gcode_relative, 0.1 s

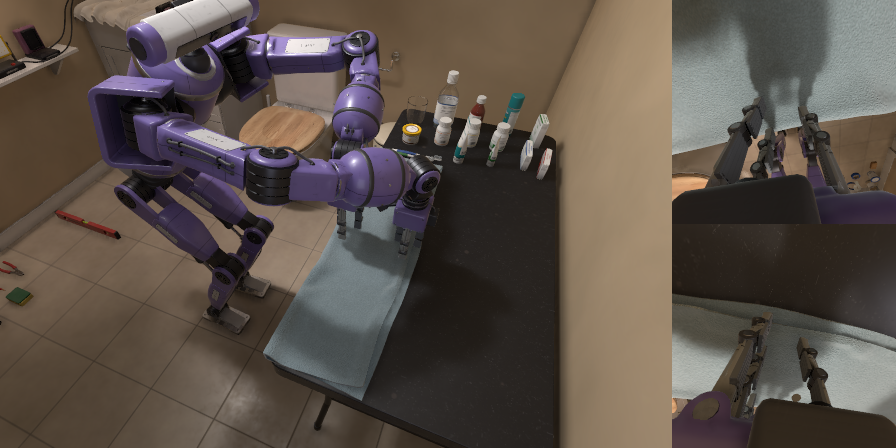R 734 -45 47, 0 0 -100, 0 -100 0, 44. L 557 -40 48, -1 0 -100, 0 -100 0, 44. Camera 811 -735 833, -26 64 -72, 93 38 0

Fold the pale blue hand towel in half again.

T1 G91 G1 X0.2 Y0.6 Z-5.5
T2 G91 G1 X0.2 Y-0.4 Z-5.5
